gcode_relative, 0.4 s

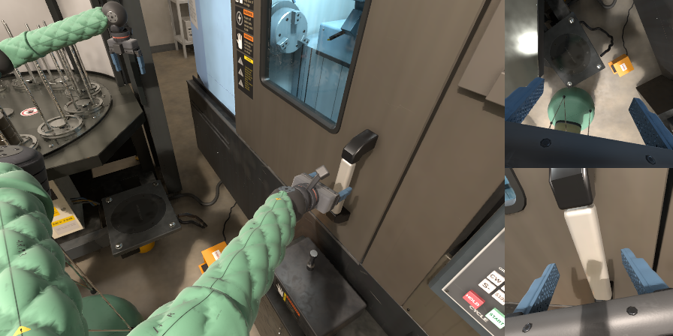R 418 -903 1059, 82 -51 -26, -53 -85 0, 80. L 808 -16 1146, 0 0 -100, 0 -100 0, 110. Camera -177 -834 1580, 74 20 -64, 27 -96 0

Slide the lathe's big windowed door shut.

T1 G91 G1 X-36.4 Y32.3 Z-0.3
T2 G91 G1 X-0.4 Y-2.2 Z-0.1
